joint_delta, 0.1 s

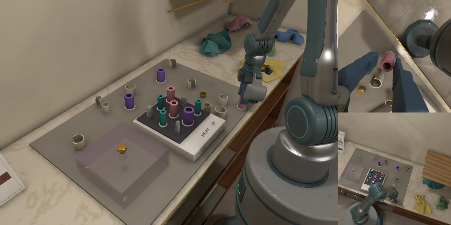R joints 61 21 137 0 22 -75, 209 -317 60, 0 0 -100, -25 97 0, 41. Torso joints 151. Camera 239 601 727, 23 -73 -65, -95 -31 1

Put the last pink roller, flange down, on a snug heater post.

R499501498499502501460
